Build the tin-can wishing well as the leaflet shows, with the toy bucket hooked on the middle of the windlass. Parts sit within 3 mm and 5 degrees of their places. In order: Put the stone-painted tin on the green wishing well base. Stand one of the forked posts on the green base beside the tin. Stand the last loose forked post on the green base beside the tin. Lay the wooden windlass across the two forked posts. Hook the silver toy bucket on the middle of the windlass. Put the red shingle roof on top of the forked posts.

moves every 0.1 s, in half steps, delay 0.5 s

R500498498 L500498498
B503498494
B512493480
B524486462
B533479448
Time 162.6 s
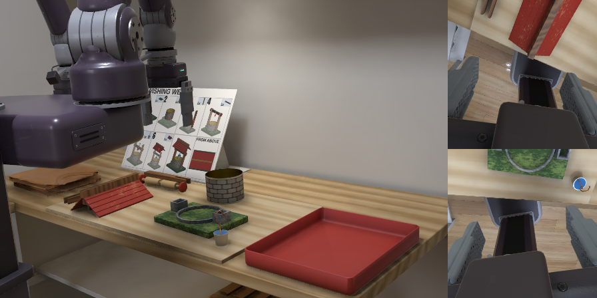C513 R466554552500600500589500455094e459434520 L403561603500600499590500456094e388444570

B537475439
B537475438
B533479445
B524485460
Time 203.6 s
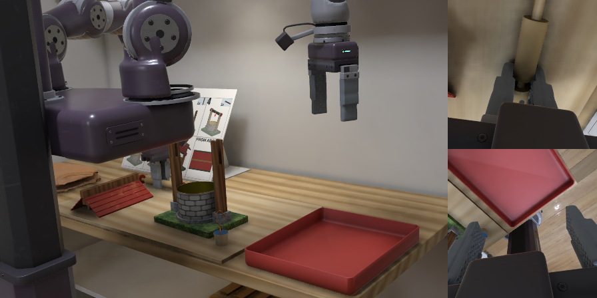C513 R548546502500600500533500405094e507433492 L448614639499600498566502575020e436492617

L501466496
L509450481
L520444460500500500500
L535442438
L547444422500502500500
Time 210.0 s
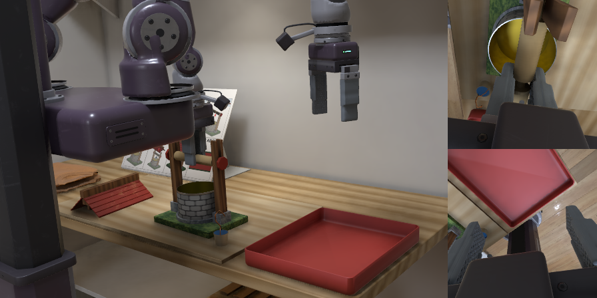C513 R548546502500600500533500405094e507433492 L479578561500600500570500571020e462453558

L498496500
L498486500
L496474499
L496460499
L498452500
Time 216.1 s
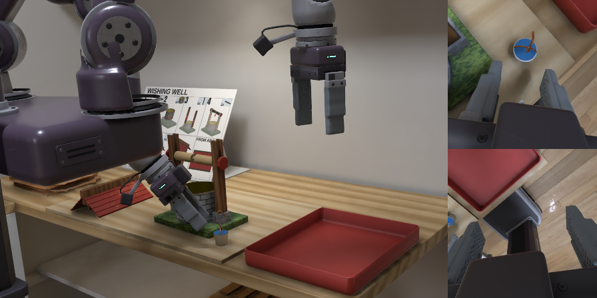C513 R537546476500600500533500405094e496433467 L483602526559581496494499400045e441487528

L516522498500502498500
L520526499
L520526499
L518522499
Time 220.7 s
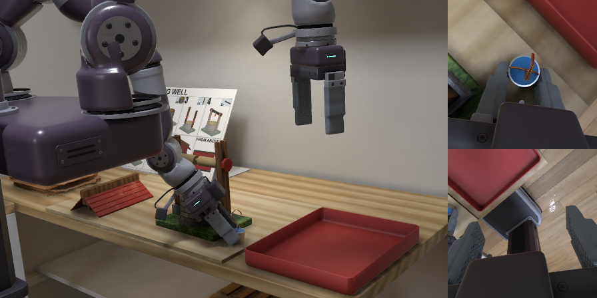C513 R537546476500600500533500405094e496433467 L500612527558581495490500400032e448498528

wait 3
L493488495
L486474488
L476456486500494500500
L469444492500486500500
L464434513500468500500
L459430535500454500500
L455436548500444500500
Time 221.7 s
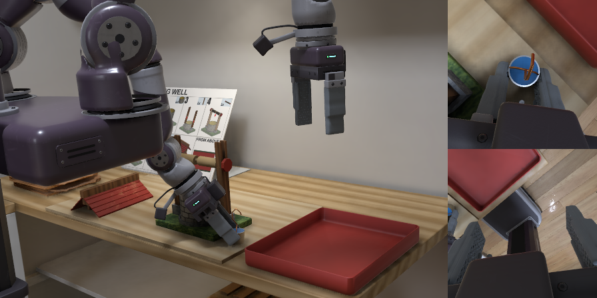C513 R537546476500600500533500405094e496433467 L499611526558581495490500400032e448497527

L452446552500442500500
L450456552500442500500
L451464550500442500500
L453474550502442500500
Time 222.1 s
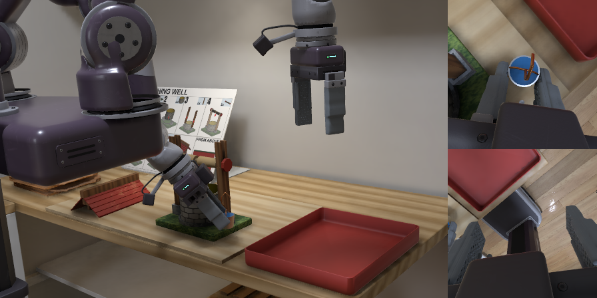C513 R537546476500600500533500405094e496433467 L494600525559581501502500400032e444486524

L453480548502444500500
L460488543502452500500
L473496537500462500500
L490506531500476500500
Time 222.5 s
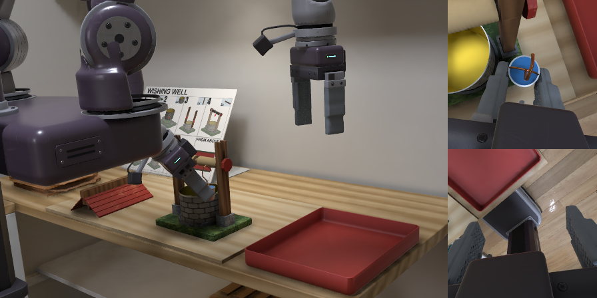C513 R537546476500600500533500405094e496433467 L484589535554581523540499408032e438474522

L503510523
L506506513
L501502504
L498498500
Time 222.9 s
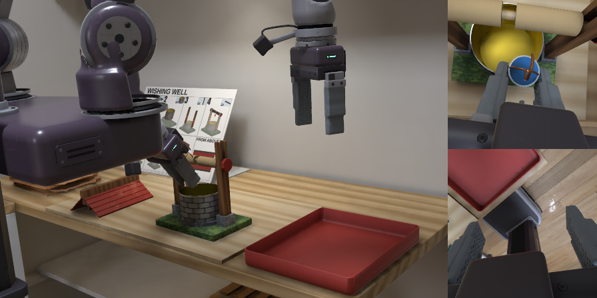C513 R537546476500600500533500405094e496433467 L475584545541581541571499430032e438469521

hold
hold
hold
hold
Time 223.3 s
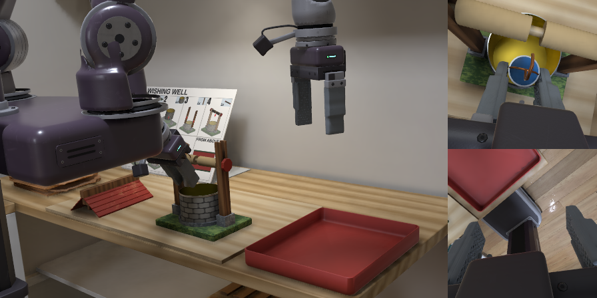C513 R537546476500600500533500405094e496433467 L475586550537581546578500438032e440471523

L500498498
hold
hold
hold
L501500508500500502500
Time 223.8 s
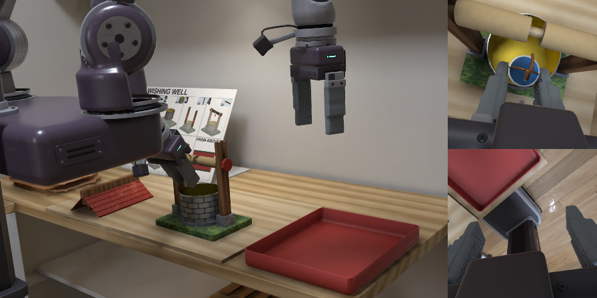C513 R537546476500600500533500405094e496433467 L475586550537581546578499438032e440471523

L506500517
L509500519500500502500
L510500518
L510500514
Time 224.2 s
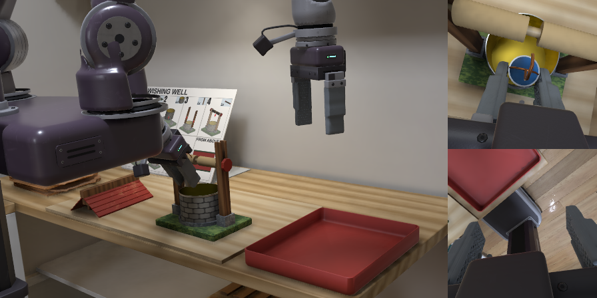C513 R537546476500600500533500405094e496433467 L475586549537581545578499438032e440471522

L509500511
L507502509
L505504509
L503506506
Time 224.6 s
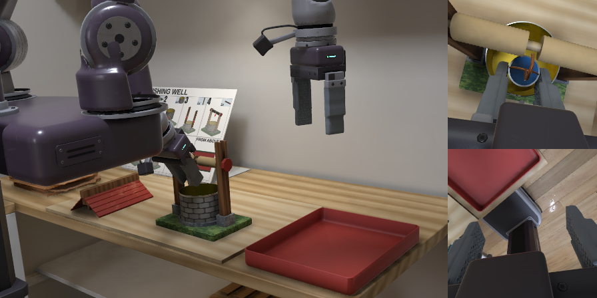C513 R537546476500600500533500405094e496433467 L477586552535582545578500438032e441471524

L501508504
L498510502
L496510499
L496506499
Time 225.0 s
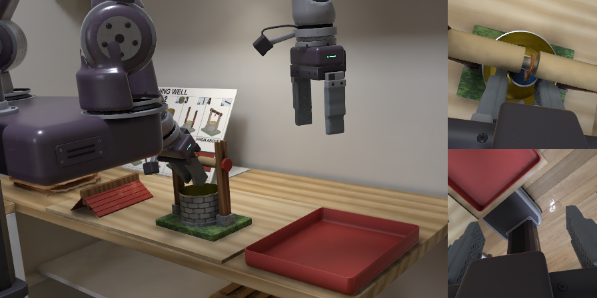C513 R537546476500600500533500405094e496433467 L480587555535582545578501438032e442472526

hold
hold
L498498500500500500516
hold
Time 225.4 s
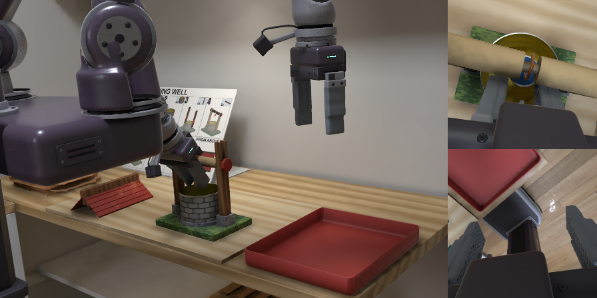C513 R537546476500600500533500405094e496433467 L480589556535582545578500438032e443474527

hold
hold
L496498499
L491492493
L482484481
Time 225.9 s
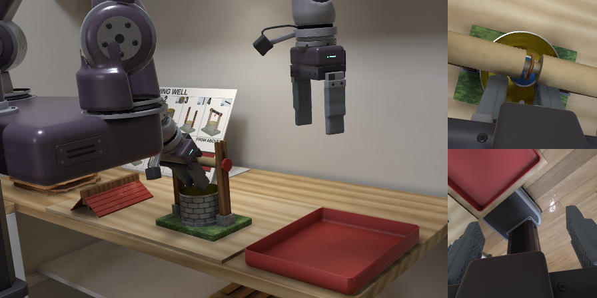C513 R537546476500600500533500405094e496433467 L480590556535582545578500438041e444475527

L474478470
L471474466
L474478470
L481484479
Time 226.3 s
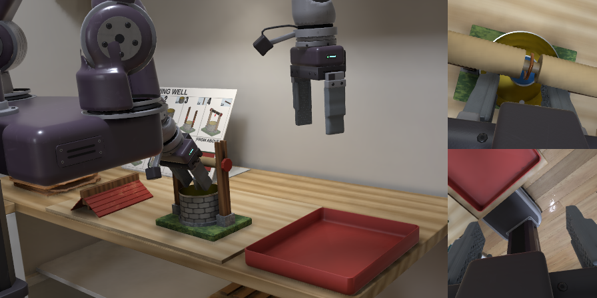C513 R537546476500600500533500405094e496433467 L480590555535582545578501438048e444475527

L489492490
hold
hold
L484500502494500501500
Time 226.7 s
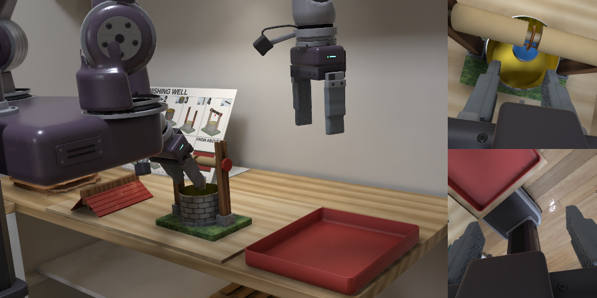C513 R537546476500600500533500405094e496433467 L475585549536582545578500438048e441471523

L467502505487500504490
L446504511481500507500
L429506516474498512500e453480544
L410510524467494518500e446478557
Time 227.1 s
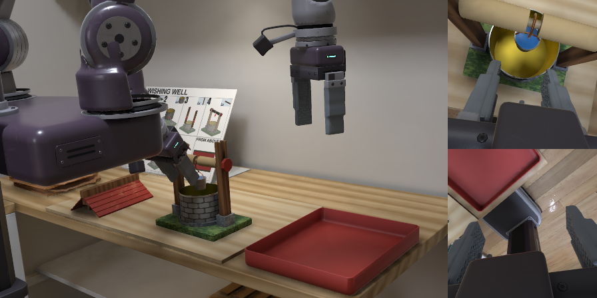C513 R537546476500600500533500405094e496433467 L474584547535582545578501438048e440468521

Re500502500 L398510534464490523500e442482565
L395510544462484525500
L400510551460482525500
L407510558460482523500
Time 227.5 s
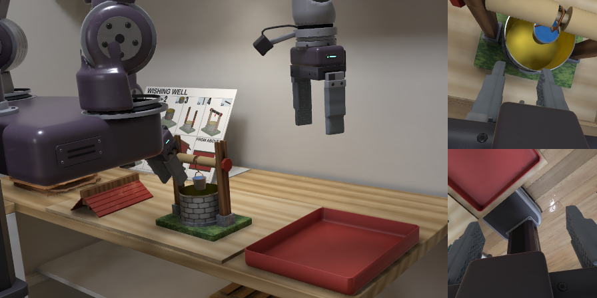C513 R537546476500600500533500405094e496433467 L466585549532587537578497438038e436466525

L414510567463482519500
L423510576474488512500
L433510586489498509500
L442508595501506506500
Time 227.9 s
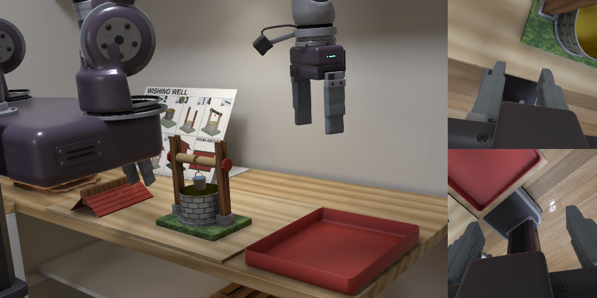C513 R536546476500600500533500405094e495433466 L446587556516598514584494446038e423463537

L452508600507512505500
L461506604512516504500
L467506602512518504500
L477504592509518505500
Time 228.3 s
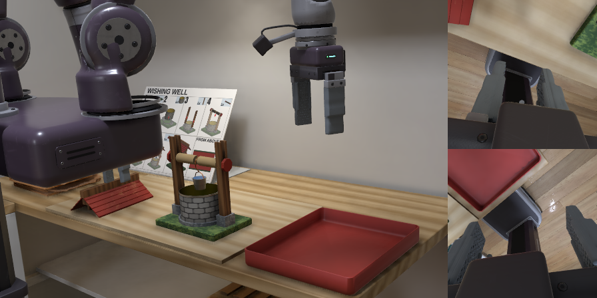C513 R536546476500600500533500405094e495433466 L430588571506599492589491456038e414465553

L483504576507516505500
L490502557508512503500
L495502536506508501500
L497500518504506501500
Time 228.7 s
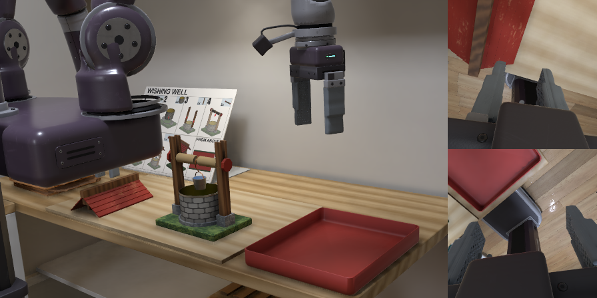C513 R536546476500600500533500405094e495433466 L421590591503600495585495447038e408469565

hold
hold
hold
hold
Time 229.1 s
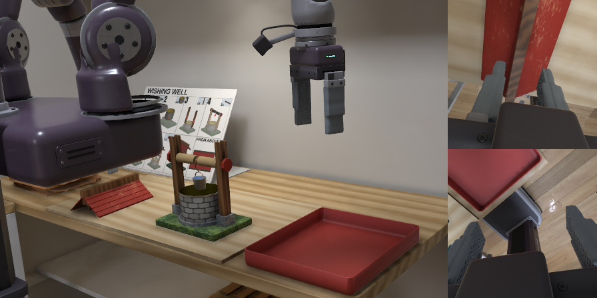C513 R536546476500600500533500405094e495433466 L417591605500600499579499439038e406473572

hold
L500498498
hold
L500498498
hold
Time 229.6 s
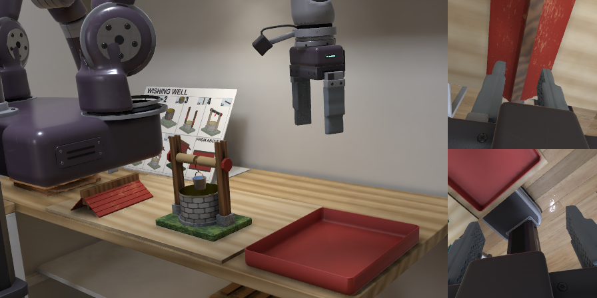C513 R536546476500600500533500405094e495433466 L417591607500600500578500438038e406474573

hold
L500514500
L502530500
L502538500
L502538502
L502534502
L502528502
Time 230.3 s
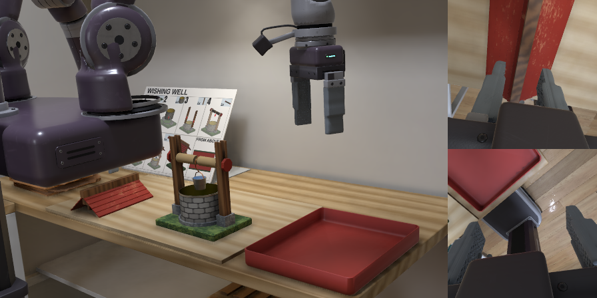C513 R536546476500600500533500405094e495433466 L418591607500600500578500438038e406474572

L500514500
L498504498
hold
L498498498500500500462
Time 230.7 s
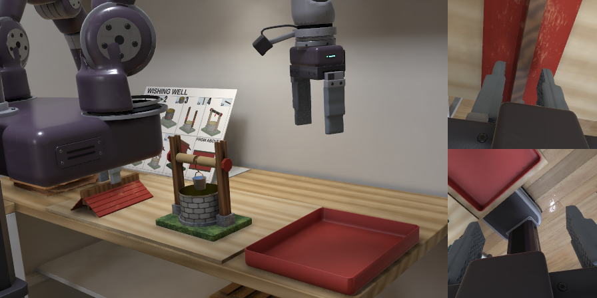C513 R536546476500600500533500405094e495433466 L418600607500600499578500438038e408480575

hold
hold
hold
hold
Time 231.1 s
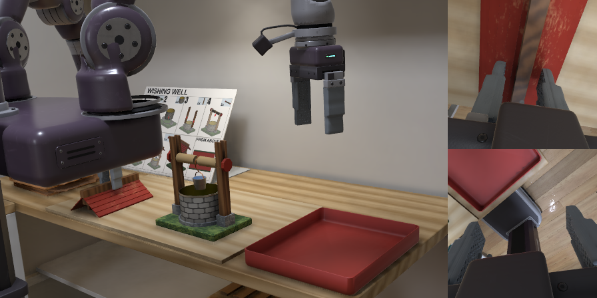C513 R536546476500600500533500405094e495433466 L419603608500600500578500438038e408484577

hold
L498484500
L499468496
L499452480502508500500
L500444458500518500500
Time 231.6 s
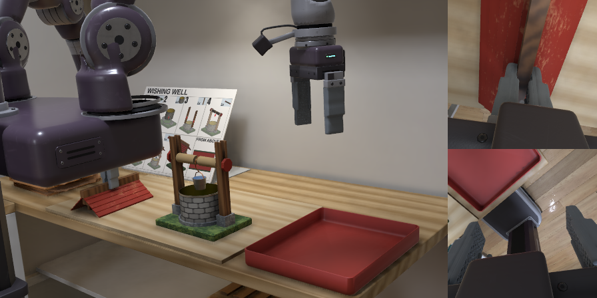C513 R536546476500600500533500405094e495433466 L419603607500600500578500438013e408483577

L502444430500528500500
L505448408500538500500
L508450398498544502500
L513450397498546502500
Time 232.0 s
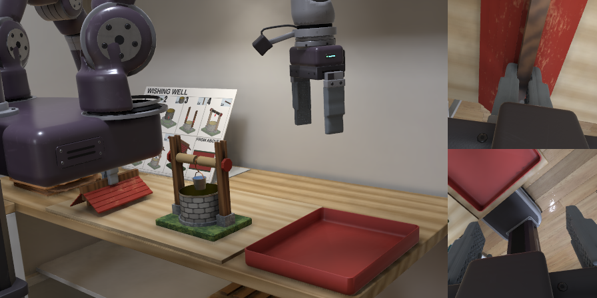C513 R536546476500600500533500405094e495433466 L418598607500600500578500437013e408481576

L518450400498548500500
Re502500500 L522448402496548499500e510438443
Re500498500 L528444405496550499500e519434454
Re498498500 L531444405498550500500e523434453
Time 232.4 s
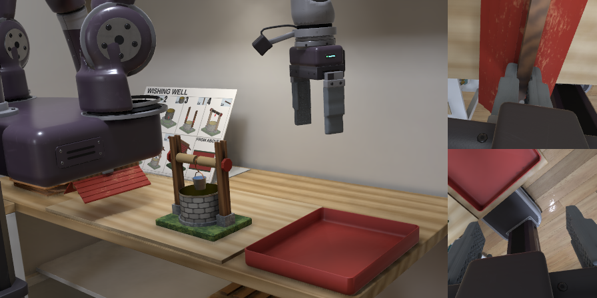C513 R536546476500600500533500405094e495433466 L419587592500600502562501421013e408468565

Re496500499 L539444409498552500500e521440448
Re496502499 L546442414498554500500e519444448
L552440418496554499500
L558440421496554499500
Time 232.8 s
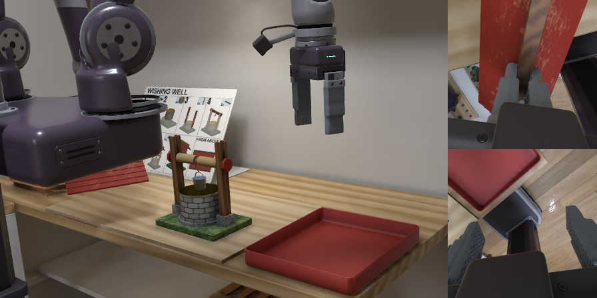C513 R536546476500600500533500405094e495433467 L423578574500600502536501407013e409456551

L565440426496556499500
L570440433496556499500
L575440442496554499500
L578444450498550500500
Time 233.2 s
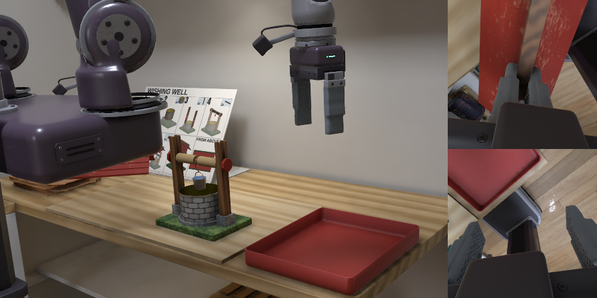C513 R536546476500600500533500405094e495433466 L432564554500600502495502400013e413443540

L573456468498542500500
L565470485498534498500
L546488502498520498500
L527500512
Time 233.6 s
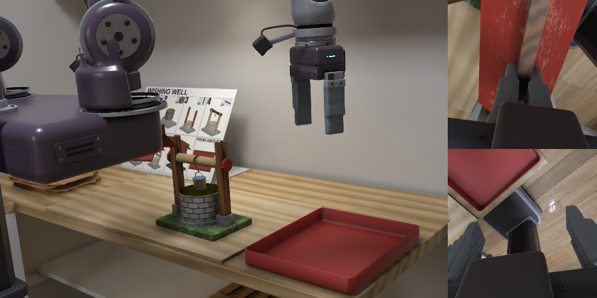C513 R536546476500600500533500405094e495433466 L446552540500600501457501410013e411436529

L510504512
hold
hold
hold
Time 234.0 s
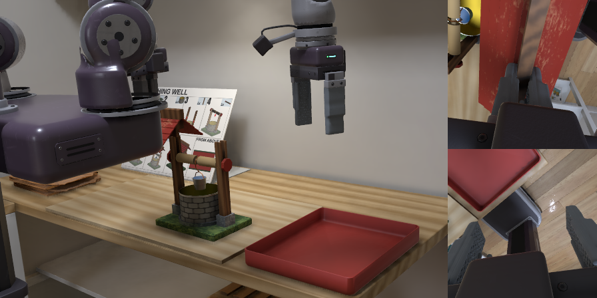C513 R537546476500600500533500405094e495433466 L460544534500600501434501425013e414434525

L498498500
hold
hold
hold
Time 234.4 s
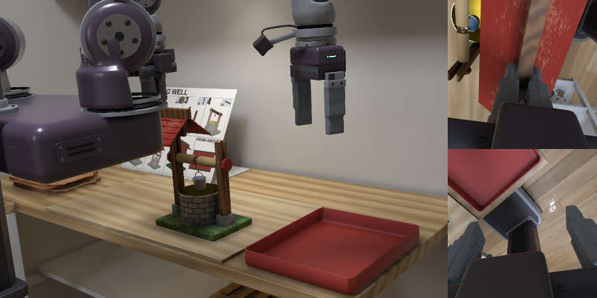C513 R537546476500600500533500405094e495433466 L463545536501600500433501426013e417435526

L505500511
L517502523
L529506536
L542510548500502500500
L548512557
L548512557500500500500
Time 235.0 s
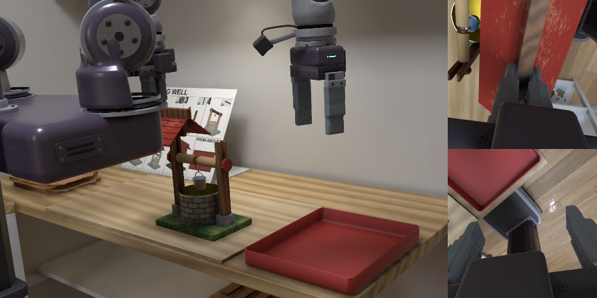C513 R537546476500600500533500405094e495433466 L463545536501600500433501426013e417435526

L547514555
L540518548
L528518534
L515516520
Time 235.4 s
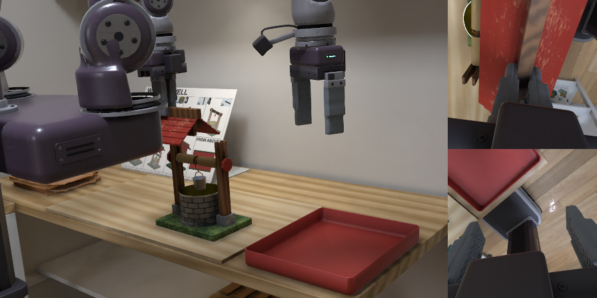C513 R536546476500600500533500405094e495433466 L469546543500600500432500426013e423438530

L505510509
L498502502500500500500
hold
L498498500
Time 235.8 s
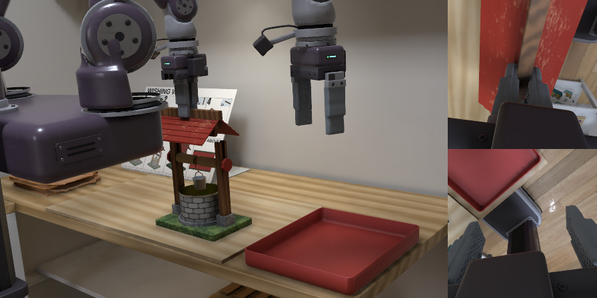C513 R537546476500600500533500405094e495433466 L479550554499600499432499426013e432444537

hold
L498502500
L498504500
L498506498
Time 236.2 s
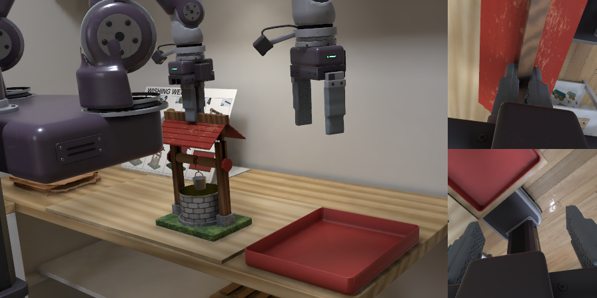C513 R537546476500600500533500405094e495433466 L481553557500600499432499426013e435446539

L498506498
L498508500
L498508500
L498508500
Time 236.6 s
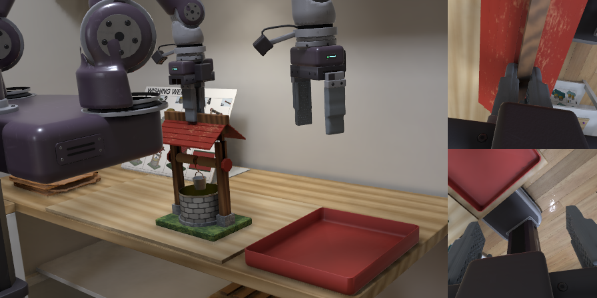C513 R537546476500600500533500405094e495433466 L481553557499600499432499426013e435447539

L496508499
L496510499
L496508499
L498504500
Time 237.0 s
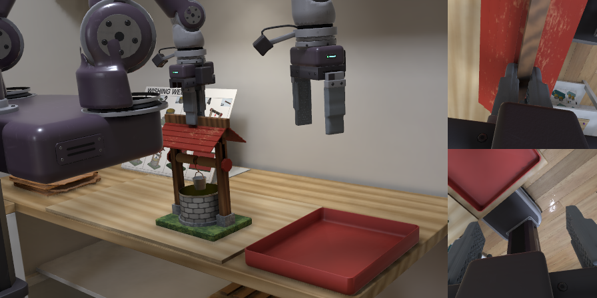C513 R537546476500600500533500405094e495433466 L481555556499600499432499426013e436448539

hold
L496504501500502500500
hold
hold
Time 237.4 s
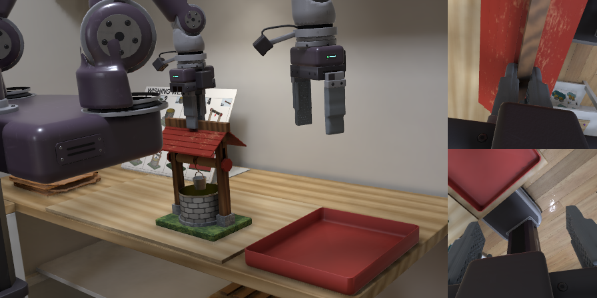C513 R537546476500600500533500405094e495433466 L481557556499600499432499426013e437449539

L498498500
hold
hold
hold
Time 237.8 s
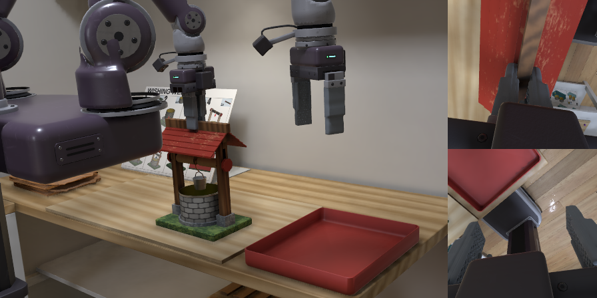C513 R536546476500600500533500405094e495433466 L481557556499600499432499427013e437449539

hold
L496500499500500500519
hold
hold
hold
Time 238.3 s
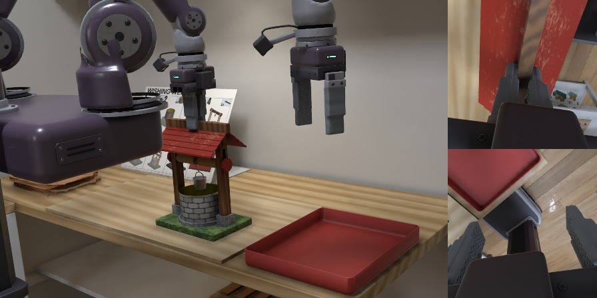C513 R537546476500600500533500405094e495433466 L481557557499600499432499427013e437449539

L498494500
L496484499
L496470499
L496448499
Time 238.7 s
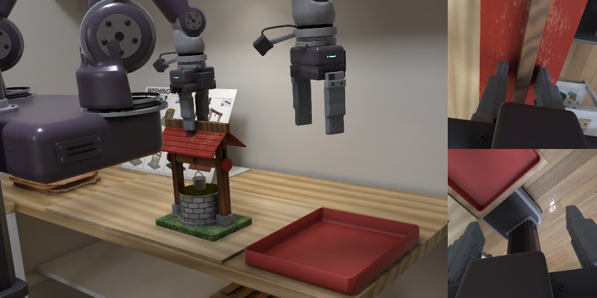C513 R537546476500600500533500405094e495433466 L481557557499600499432499427032e437449540

L498432500500500500538
L496428499
L496436499
L498452500
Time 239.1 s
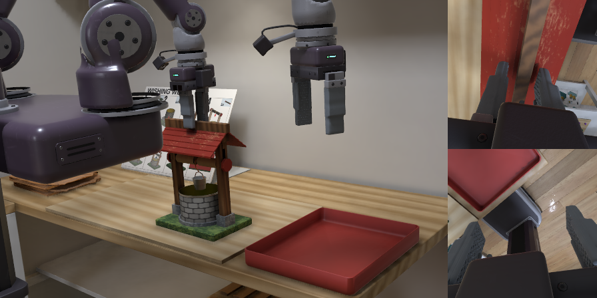C513 R537546476500600500533500405094e495433466 L481555557499600499432499427032e437448539

L498468500
L498484500
hold
hold
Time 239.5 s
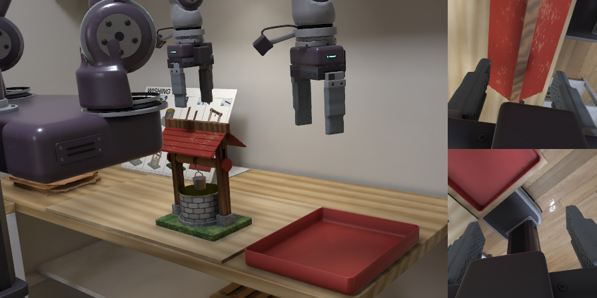C513 R537546476500600500533500405094e495433466 L481542556500600499432499427070e431442537

L496498499
hold
L494498499
hold
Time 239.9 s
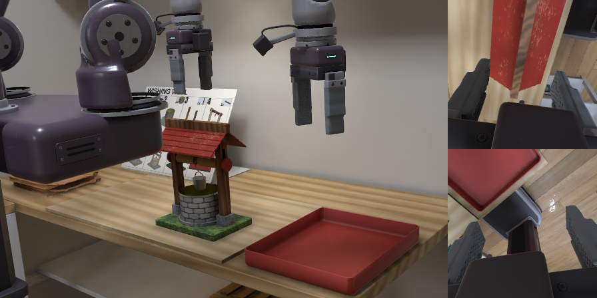C513 R537546476500600500533500405094e495433466 L481536556499600499432499427070e429440536

hold
hold
hold
hold
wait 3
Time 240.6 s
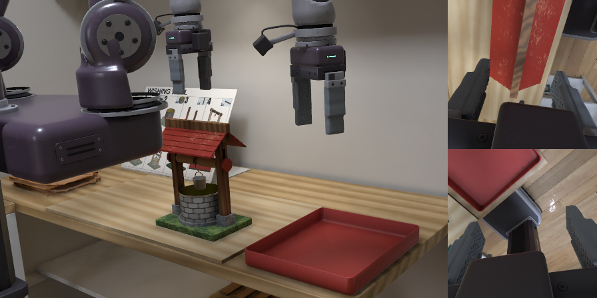C513 R537546476500600500533500405094e495433466 L481536556499600499432499427070e428439536

hold
hold
hold
hold
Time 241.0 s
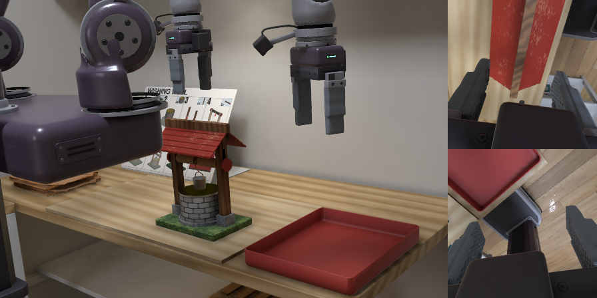C513 R537546476500600500533500405094e495433466 L481536556499600499432499427070e428439536

hold
hold
hold
hold
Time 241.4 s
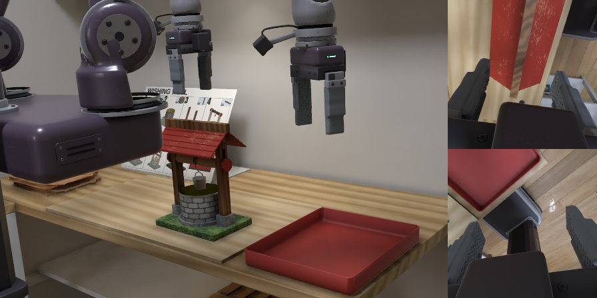C513 R537546476500600500533500405094e495433466 L481536556499600499432499427070e428439536

done
